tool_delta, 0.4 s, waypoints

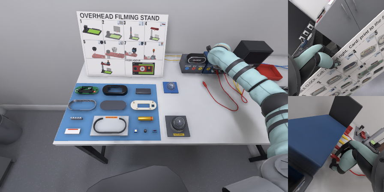R 430 492 519, -1 97 26, 100 0 3, 2, tips 15 28 90, 15 48 91, 5 37 56. L -563 554 -430, 1 100 0, 97 -1 24, 0, tips 12 -38 104, 17 -48 105, 3 -48 105. Base. Head -14 46. Camera 1322, 3 82 58, 100 -4 0

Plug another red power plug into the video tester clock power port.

R509501501500500500498t503514492i503487492m500501497 L500500499500500500500t503475486i500517491m501509495 B500500500
